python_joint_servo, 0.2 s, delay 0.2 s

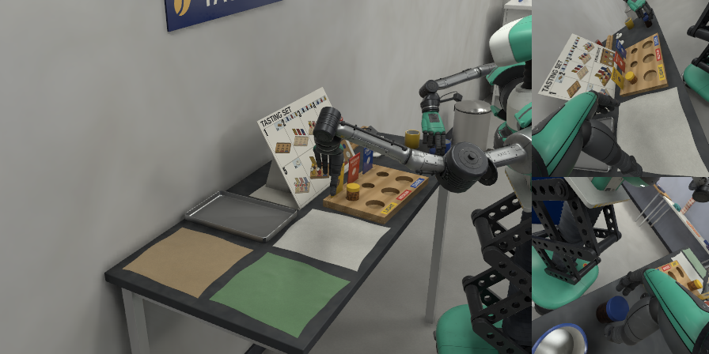R joints 85 106 -89 132 122 -70 -84, 274 -291 874, 0 0 -100, -17 98 0, 60, tips 15 10 124, 24 85 126, 7 85 126, -10 40 66, -22 39 60. L joints 91 39 -48 48 98 -107 -76, 595 307 1022, 0 0 -100, 0 100 0, 96, tips 15 12 123, 21 -106 124, 4 -106 125, -13 -107 122, -28 -104 102. Torso joints 211. Base. Camera 523 1688 1676, 16 -89 -42, -99 -17 -3
right.servo_j([1.490, 1.850, -1.554, 2.307, 2.133, -1.227, -1.464])
right.gripper.move(0.060)
right.move_thumb(0.015, 0.010, 0.124)
right.move_index(0.024, 0.085, 0.126)
right.move_middle(0.007, 0.085, 0.126)
right.move_ring(-0.010, 0.040, 0.066)
right.move_little(-0.022, 0.039, 0.060)
left.servo_j([1.591, 0.684, -0.839, 0.837, 1.711, -1.859, -1.333])
left.gripper.move(0.096)
left.move_thumb(0.015, 0.012, 0.123)
left.move_index(0.021, -0.106, 0.124)
left.move_middle(0.004, -0.106, 0.125)
left.move_ring(-0.013, -0.107, 0.122)
left.move_little(-0.028, -0.104, 0.102)
torso.move(0.211)
base.move(0.000, 0.000, 0.000)

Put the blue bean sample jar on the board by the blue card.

right.servo_j([1.472, 1.838, -1.571, 2.297, 2.117, -1.200, -1.480])
right.move_thumb(0.015, 0.009, 0.124)
right.move_little(-0.021, 0.039, 0.060)
